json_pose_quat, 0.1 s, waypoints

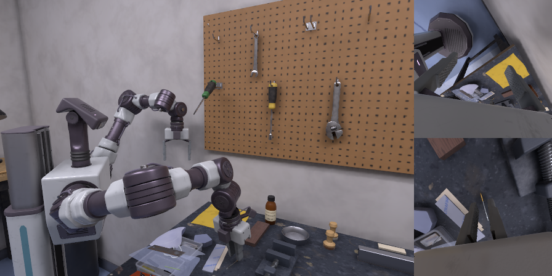R 547 -312 18, 19 11 -98, 50 -87 0, 21. L 430 165 235, -3 -4 -100, 99 -16 -3, 104. Camera 285 -972 521, 25 95 -17, 97 -25 -1
{"right": {"position": [0.547, -0.312, 0.018], "rotation": [0.027, -0.960, -0.257, -0.106], "gripper": 0.021}, "left": {"position": [0.430, 0.165, 0.235], "rotation": [0.004, 0.761, 0.648, -0.024], "gripper": 0.104}}

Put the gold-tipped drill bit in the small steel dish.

{"right": {"position": [0.547, -0.313, -0.004], "rotation": [0.028, -0.960, -0.257, -0.106], "gripper": 0.018}, "left": {"position": [0.430, 0.164, 0.236], "rotation": [0.003, 0.758, 0.652, -0.023]}}
